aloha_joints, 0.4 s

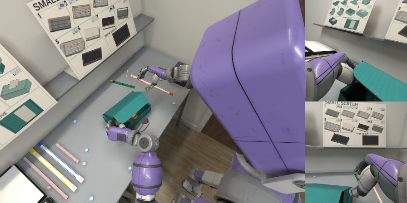R joints 41 53 -19 127 25 -56 76, 543 -201 1026, 46 47 -75, 88 -34 33, 51, tips 13 12 124, 21 78 126, 3 78 126, -13 78 122. L joints 47 19 -52 112 -31 -75 119, 559 28 943, 70 -42 -57, -63 -74 -23, 0, tips 19 -41 124, 22 -60 127, 3 -51 125, -12 -52 121. Torso joints 450. Base. Camera 228 208 1620, 30 -47 -83, -84 -54 0
[0.828, 0.338, -0.904, 1.958, -0.550, -1.307, 2.075, 0.00, 0.019, -0.041, 0.124, 0.022, -0.060, 0.127, 0.003, -0.051, 0.125, -0.012, -0.052, 0.121, 0.715, 0.922, -0.329, 2.214, 0.434, -0.972, 1.325, 0.53, 0.013, 0.012, 0.124, 0.021, 0.078, 0.126, 0.003, 0.078, 0.126, -0.013, 0.078, 0.122, 0.450, 0.000, 0.000, 0.000]

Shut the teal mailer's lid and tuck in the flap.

[0.827, 0.341, -0.904, 1.955, -0.545, -1.302, 2.075, 0.00, 0.017, -0.048, 0.122, 0.021, -0.053, 0.125, 0.005, -0.048, 0.124, -0.012, -0.053, 0.121, 1.151, 0.777, -0.625, 2.200, 0.496, -1.358, 1.029, 0.50, 0.014, 0.015, 0.124, 0.021, 0.079, 0.126, 0.004, 0.078, 0.126, -0.012, 0.079, 0.121, 0.449, 0.000, 0.000, 0.000]
